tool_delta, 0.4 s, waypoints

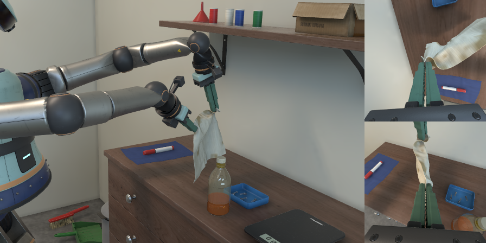R 41 365 1211, 45 59 67, 80 7 -60, 2. L 117 328 1338, 28 92 27, -81 37 -46, 2. Camera 581, 1 28 96, 100 -3 0

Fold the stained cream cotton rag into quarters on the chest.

R512505492495492503498 L503489517500494469503
